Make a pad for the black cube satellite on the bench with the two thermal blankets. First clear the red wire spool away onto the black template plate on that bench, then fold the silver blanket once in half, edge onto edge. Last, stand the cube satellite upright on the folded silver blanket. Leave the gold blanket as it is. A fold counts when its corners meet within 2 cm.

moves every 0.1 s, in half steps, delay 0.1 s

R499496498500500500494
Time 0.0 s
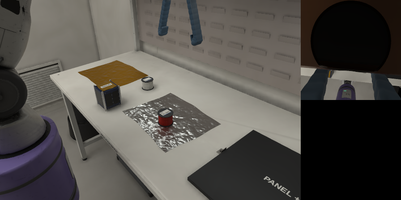C531 R526573496500600500561500420190e443442430

R496506491
R489520476500502500483
R480536458500504500500
R476548445500504500487
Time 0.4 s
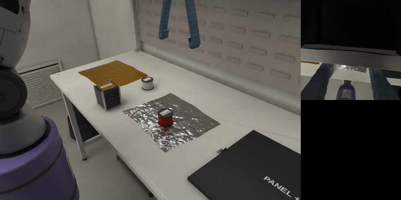C531 R525577493500600500560500420173e443441429

R471558434500504500500
R471564430500504500488
R468564429500506500500
R468566429497506499487
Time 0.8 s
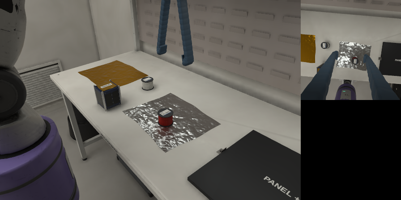C531 R519590480500600501557501418148e439438423

R468566429497504499500
R471566430498504501487
R473568433498506501500
R474574441498506501497
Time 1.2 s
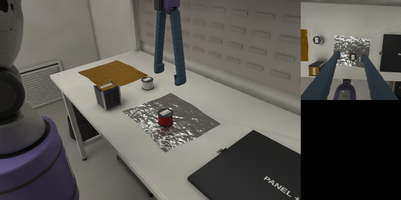C531 R512607463500600501553501415123e438436417

R479572455497504499500
R486566465
R490564478
R493562486
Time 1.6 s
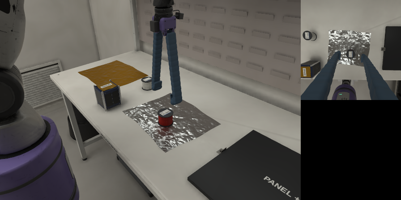C531 R509623455500600500552500414120e443438418

R496554491
R497542495
R498526496
hold
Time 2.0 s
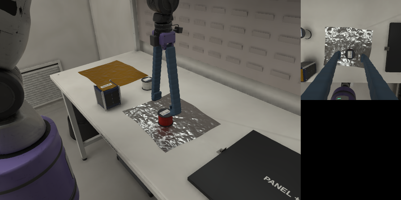C531 R508633454500600500552500414120e449442421

hold
hold
hold
hold
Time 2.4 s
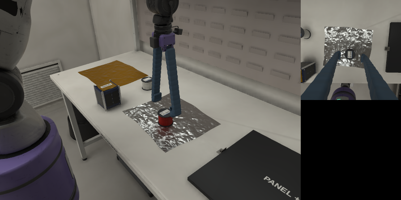C531 R508633454500600500552500414120e449442421

R497494499
hold
hold
hold
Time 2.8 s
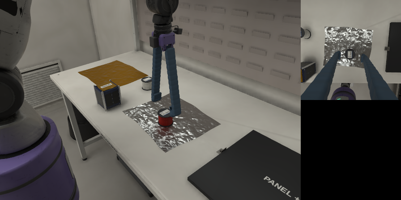C531 R508633454500600500552500414120e449442420

R494512496500500500495
R491528495
R494540496
R496544497
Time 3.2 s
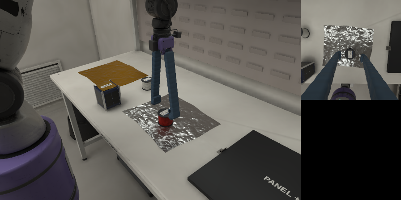C531 R507638453500600499552500414115e452444422

R499544498
R497542499
R498534501
R499526498502500499460
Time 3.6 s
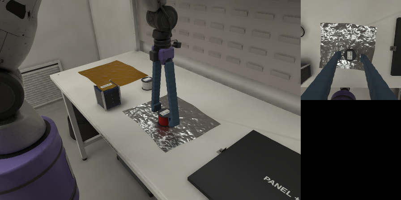C531 R507647453500600499552500414115e457448425

R499514498502500499460
R499506498500500500460
R498500501500500500466
hold
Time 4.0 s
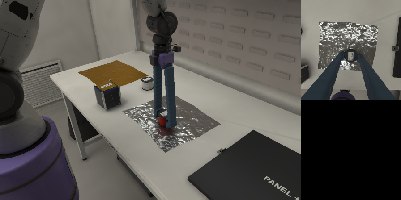C531 R507650453500600500552500415072e460450426

hold
hold
hold
hold
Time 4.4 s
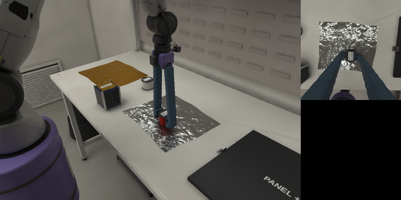C531 R507650453500600500552500415072e460450426

R499482498
R499464498
R499448498
R497442499
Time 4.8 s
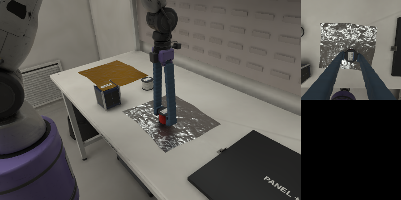C531 R507646453500600500552500414072e458448425

R500450500
R500462500
R500480500
hold
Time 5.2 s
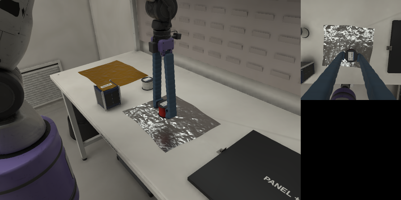C531 R507637453500600500552500414072e451443422

R497496499
hold
hold
hold
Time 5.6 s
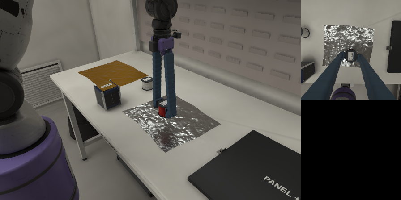C531 R507636453500600500552500414072e451443421

R512496483
R525494464
R542494443
R551494430
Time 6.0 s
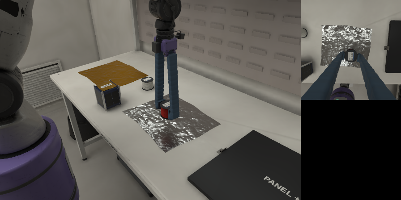C531 R510636448499600501552501415072e452443419

R555492421
R558492417
R560492416
R561492418
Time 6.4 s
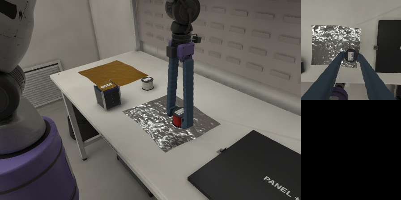C531 R523635431499600502552502415072e458444410

R561492418
R560492416
R560492416
R560492416
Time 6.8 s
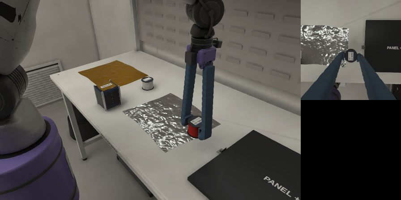C531 R536634413499600501552502415072e465447400

R561492418
R561492418
R560492416
R558494417
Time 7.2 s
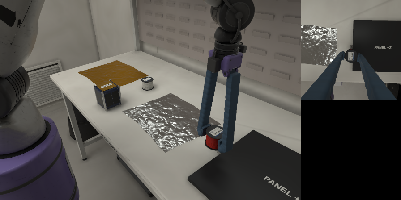C531 R550633393499600501552502415072e473452389

R555500425
R547512436
R533530453
R519544471
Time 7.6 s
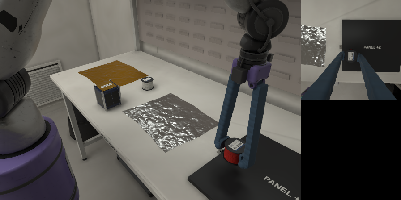C531 R560636381499600501552501414072e479456383

R509542487
R503532496
R497522499
R498518501499500498533
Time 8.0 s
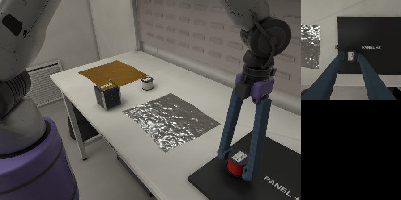C531 R562644378500600500552500414072e485462381

R498508501
hold
hold
hold
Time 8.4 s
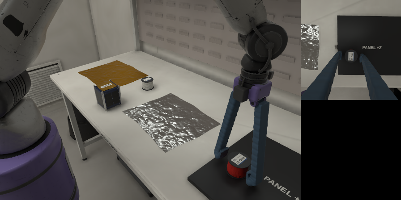C531 R562646378500600499552499415105e486463381

hold
R499478498
R497456499
R496440502
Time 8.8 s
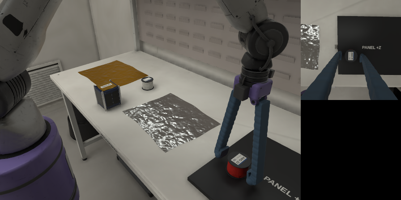C531 R562644378500600499552499414105e485462381

R495438504501498502500
R491454518501480502500
R481476535500460500500
R472492549500446500500
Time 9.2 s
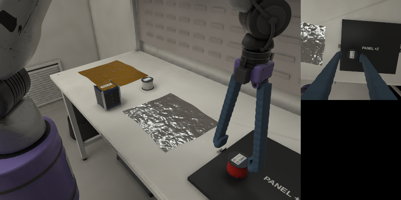C531 R560633382500600500564500423105e478455384

R469498557501440502500
R468502559501438502500
R466500560501436502497
R464500559503436501500
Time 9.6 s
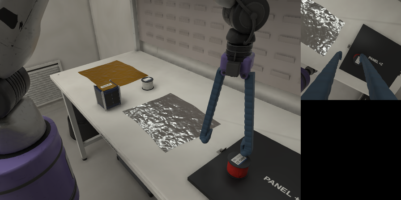C531 R553634395500600499591499459105e474453391

R466502558503436501500
R468502559503436501500
R466500560501436502500
R468500559503436501500
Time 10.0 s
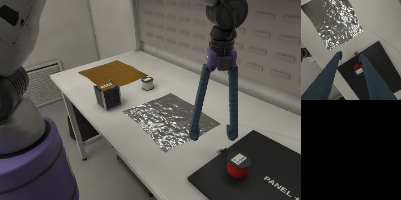C531 R546634408500600499600500507102e471451398

R467504557503438501500
R467510556503446501497
R467518557503456501497
R469526557503474501500
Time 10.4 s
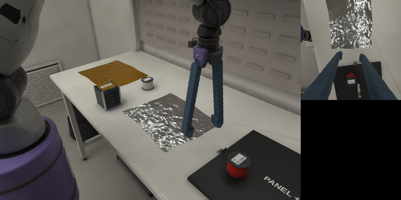C531 R540636419500600499591500542099e469450403

R471530551
R476528542
R483520530
R492508515
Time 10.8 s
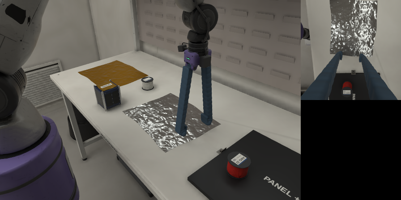C531 R535643429500600499587500549099e470452410

hold
R497498499
hold
R500500500500500500500
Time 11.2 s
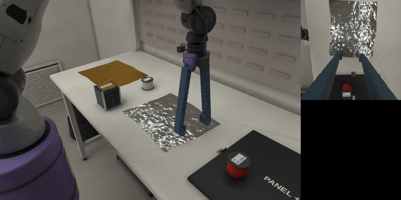C531 R534644430500600500587500549099e470452411

R502512504
R503526507
R506532508
R505528506
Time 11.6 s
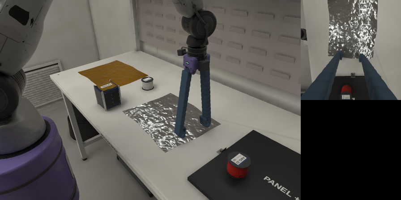C531 R535649432500600500587500549099e474456412

R502522504
R501518502
R500514500
R499512498
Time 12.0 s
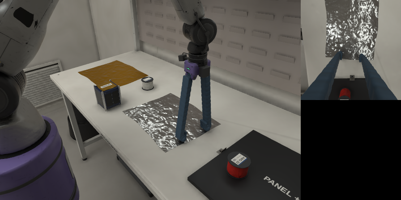C531 R536653433500600500587500549099e477458413

R499512498
hold
hold
R500510496500500500490
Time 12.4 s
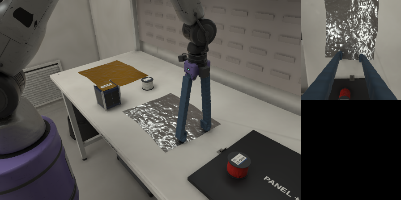C531 R536653432500600500587500549099e477458413

R501508493500500500490
R502508490500500500490
R502508490500500500490
R503508488500500500490
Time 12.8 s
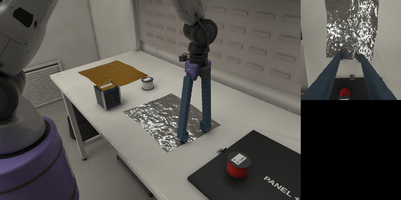C531 R537653431500600500587500549084e477458413

R504508489500500500490
R504508489500500500490
R502508490500500500491
hold
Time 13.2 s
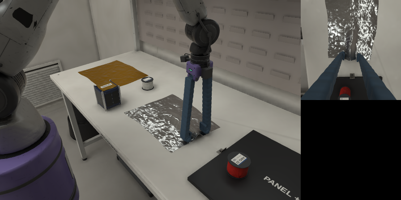C531 R538653430500600500587500549063e478458411

hold
hold
R498488496
R500466496
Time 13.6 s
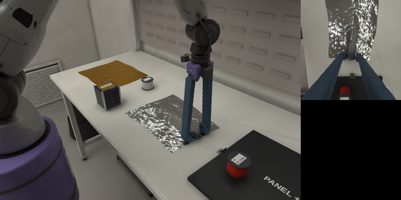C531 R538652429500600500587500549062e477458411

R502448490
R505444487500502500500
R507460486501516506500
R506474488502534513500
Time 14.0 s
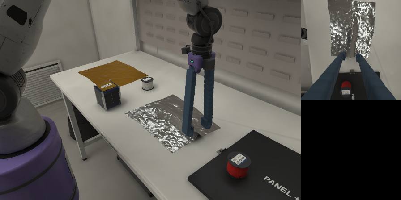C531 R539642427499600501589501545062e473453408

R505486491503550521500
R503488492505562524500
R503490492507568523500
R501490493507568523500
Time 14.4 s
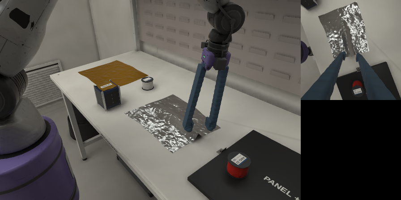C531 R540640425485598508599515504062e480459403

R501488493507568525500
R504490494507568525500
R501490493507568525500
R501490493505566524497
